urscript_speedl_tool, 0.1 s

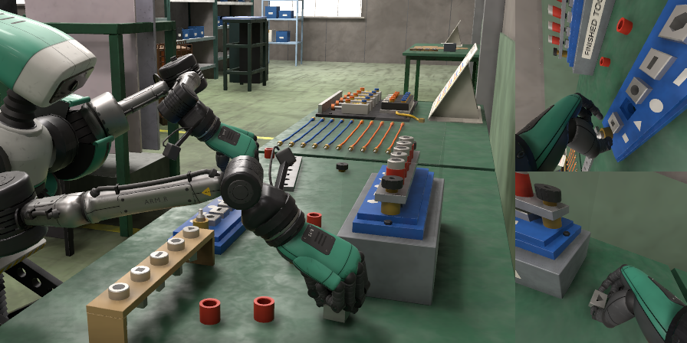R 109 387 764, 13 94 32, 92 0 -38, 16, tips 15 25 124, 15 68 126, 7 43 74, -10 40 66, -22 39 60. L -26 352 1244, 16 82 55, -95 -3 32, 22, tips 15 -21 124, 15 -73 125, 6 -44 66, -10 -41 58, -22 -41 52. Base. Camera 410, 0 26 97, 100 0 0

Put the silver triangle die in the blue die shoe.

speedl(in_tool([0.001, 0.001, -0.011, 0.00, 0.00, 0.00]), a=5) # right
rq_move(255) # right
set_thumb([0.010, 0.065, -0.019]) # right
set_index([0.010, -0.057, -0.019]) # right
set_middle([0.000, 0.000, -0.020]) # right
set_ring([0.010, -0.001, -0.020]) # right
set_little([0.008, -0.006, -0.020]) # right
speedl(in_tool([-0.170, -0.018, 0.110, -0.10, 0.52, -0.11]), a=5) # left
rq_move(163) # left
set_thumb([0.000, 0.040, 0.000]) # left
set_index([0.000, -0.044, 0.000]) # left
set_middle([0.000, 0.000, 0.034]) # left
set_ring([0.000, 0.000, 0.000]) # left
set_little([0.001, -0.010, 0.024]) # left
set_base([0.000, 0.000, 0.00])
